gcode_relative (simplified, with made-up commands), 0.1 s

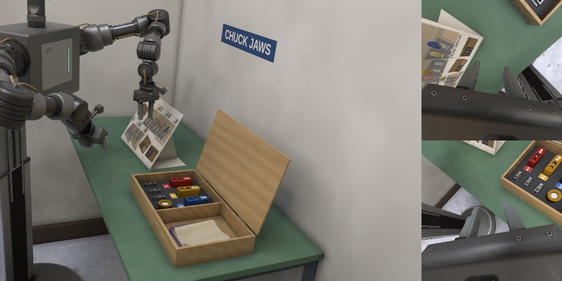R 361 -124 267, 4 70 -71, 100 -6 0, 45. L 401 265 273, 1 0 -100, -48 -88 0, 45. Base. Camera 979 -1472 880, -15 92 -35, 97 20 12

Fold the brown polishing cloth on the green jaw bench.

M100 (base) -2.4 -0.1 3.5
